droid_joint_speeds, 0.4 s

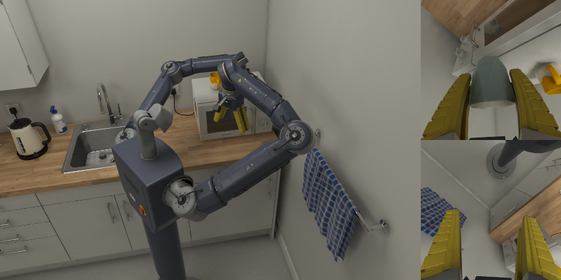R joints 127 29 -73 112 -95 135 -144, 351 -101 1403, 0 0 -100, -16 99 0, 110. L joints 115 30 -103 74 -131 105 -140, 779 287 1270, 42 26 -87, -53 85 0, 74. Camera -364 -940 2176, 46 64 -61, 79 -61 -5

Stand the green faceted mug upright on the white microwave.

[0.00, 0.00, 0.00, 0.00, 0.00, 0.00, 0.00, 0.00, -0.17, 0.03, 0.06, -0.44, 0.02, -0.23, -0.36, 0.41]
